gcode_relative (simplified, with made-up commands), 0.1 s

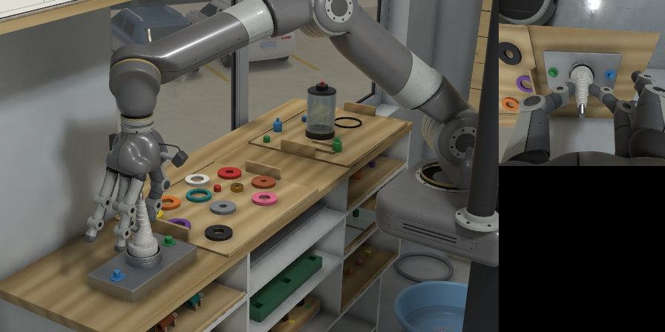R 452 539 120, 0 0 -100, -3 100 0, 21, tips 0 -23 175, 30 95 176, 0 21 178, -30 106 172. Base. Camera -487 1555 812, 52 -76 -39, -82 -57 1

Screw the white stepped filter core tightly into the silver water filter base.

G91 G1 X0.1 Y-0.4 Z-1.5 A0.0 B0.0 C0.0 S5.8
